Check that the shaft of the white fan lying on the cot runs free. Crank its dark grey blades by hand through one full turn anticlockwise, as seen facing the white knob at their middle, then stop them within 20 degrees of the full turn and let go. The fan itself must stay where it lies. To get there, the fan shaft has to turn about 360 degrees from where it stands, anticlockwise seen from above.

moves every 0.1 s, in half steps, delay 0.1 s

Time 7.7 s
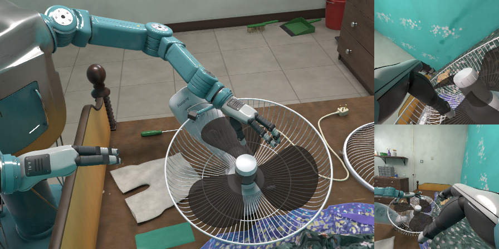C537 R441626390534568565593466486096t515488623i521606624m504606625e344644365 L532673455545587479438547563096t515512623i521394624m504394625e462635545

L480504496
L484502497
L488502499
L492502497
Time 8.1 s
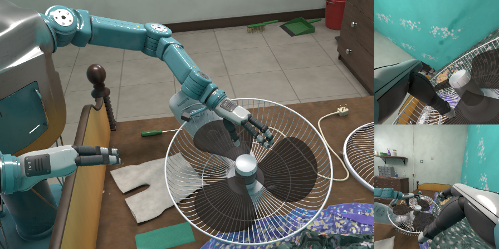C537 R441626390534568565593466486096t515488623i521606624m504606625e344644365 L528674455545587479438547563096t515512623i521394624m504394625e461636546

L496502498
hold
L500500500
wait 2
L500482494
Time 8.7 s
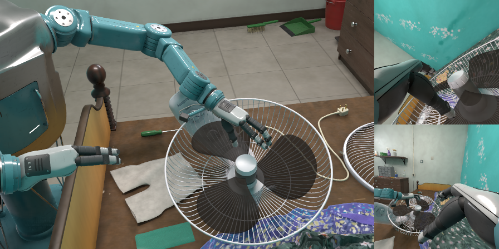C537 R441626390534568565593466486096t515488623i521606624m504606625e344644365 L527674454545587479438547563096t515512623i521394624m504394625e460637546

L497460486502500502500
L496436480
L494420474
L486408475e517468487
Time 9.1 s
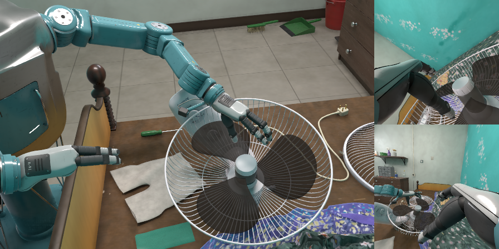C537 R441626390534568565593466486096t515488623i521606624m504606625e344644365 L527666452544587480438546563096t515512623i521394624m504394625e462634545

L476404478e515464489
L467408485
L459414489
L455426496
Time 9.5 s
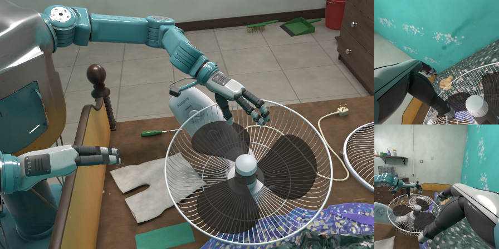C537 R441626390534568565593466486096t515488623i521606624m504606625e344644365 L522647448544587480438546564096t515512623i521394624m504394625e465627542

L456436500
L464454501
L476470502
L488486501
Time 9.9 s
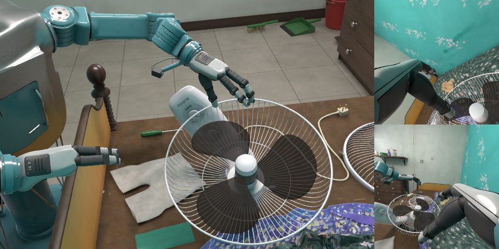C537 R441626390534568565593466486096t515488623i521606624m504606625e344644365 L513633447544587480438546564096t515512623i521394624m504394625e466623542

hold
hold
hold
hold
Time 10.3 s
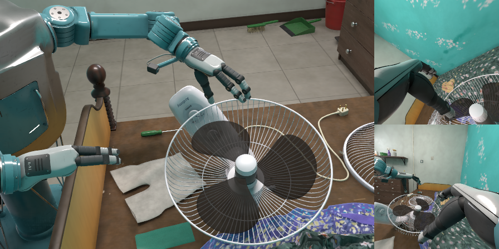C537 R441626390534568565593466486096t515488623i521606624m504606625e344644365 L512631447544587480438546564096t515512623i521394624m504394625e466623542

hold
hold
hold
hold
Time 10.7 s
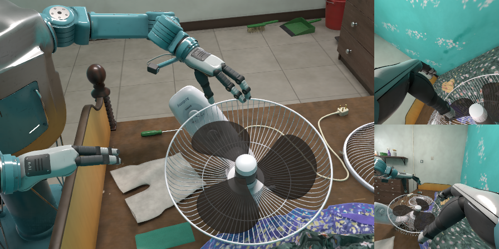C537 R441626390534568565593466486096t515488623i521606624m504606625e344644365 L512631447544588480438546564096t515512623i521394624m504394625e466623542

hold
hold
hold
hold
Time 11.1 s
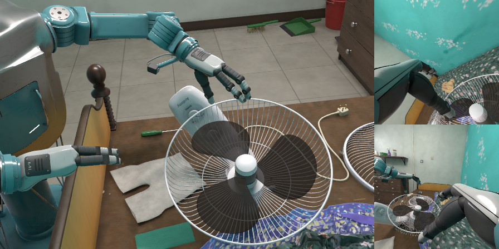C537 R441626390534568565593466486096t515488623i521606624m504606625e344644365 L512631447544588480438546564096t515512623i521394624m504394625e466623542

done
